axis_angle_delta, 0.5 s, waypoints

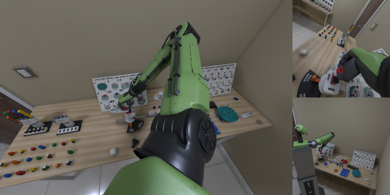R 408 -311 194, -3 8 -100, 84 55 2, 17, tips 14 30 124, 24 61 126, 6 62 126, -10 41 57. Base. Head -58 50. Camera 91 -66 757, 34 -54 -77, -85 -53 0

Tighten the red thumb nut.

position: 0.1 -0.1 0.0; rotation: 0.46 0.11 -0.88 3.4; gripper: 2.1; thumb: 0.0 -0.3 0.0; index: 0.0 0.2 0.0; middle: 0.0 0.3 0.0; ring: 0.0 0.0 0.0
base: 0.0 0.0 0.0
